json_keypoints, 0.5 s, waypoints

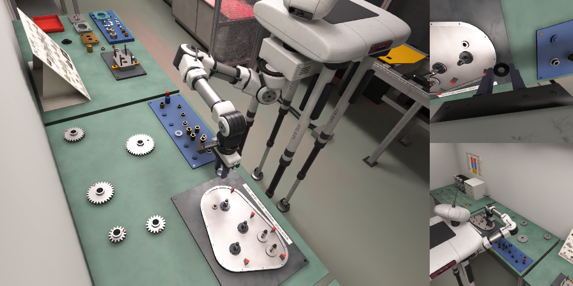R 601 222 89, -1 -1 -100, -4 -100 1, 33. Base. Camera 1008 650 832, -44 -53 -72, -84 53 13
{"arm": {"points": [601.6, 223.1, 209.4, 602.1, 247.9, 89.1, 599.9, 195.1, 89.8]}, "base": [0.0, 0.0, 0.000]}

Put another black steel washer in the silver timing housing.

{"arm": {"points": [585.7, 425.3, 207.7, 586.8, 434.2, 87.6, 586.2, 414.2, 87.7]}, "base": [-0.1, -0.2, 0.000]}
